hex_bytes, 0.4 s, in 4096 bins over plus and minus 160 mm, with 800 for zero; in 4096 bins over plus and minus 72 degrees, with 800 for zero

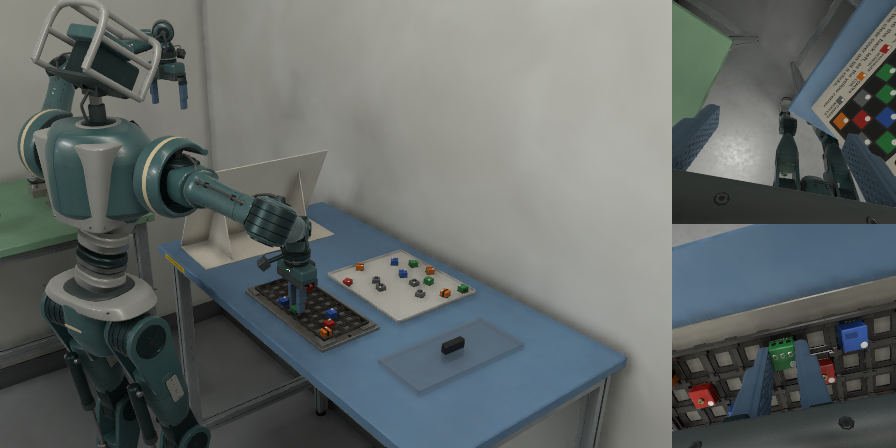R -92 872 1514, 0 100 1, -59 -1 81, 20. L -500 502 2089, 0 100 0, 83 0 -56, 110. Base. Camera 910, 0 40 92, 100 0 0

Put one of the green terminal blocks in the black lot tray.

7FD7FF8538008027F2AE4800800800800800800000800800800
